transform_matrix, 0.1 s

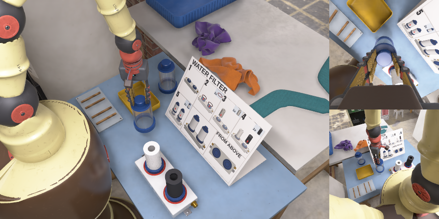R 378 147 225, 0 -1 -100, 89 -45 0, 43. Camera 250 -620 1134, 17 59 -79, 93 -35 -6
matrix: 0.449 0.894 -0.002 0.378 0.894 -0.449 -0.005 0.147 -0.006 0.000 -1.000 0.225; gripper: 0.043

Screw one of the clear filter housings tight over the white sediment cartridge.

matrix: 0.449 0.894 -0.002 0.378 0.894 -0.449 -0.005 0.145 -0.006 0.000 -1.000 0.226; gripper: 0.033
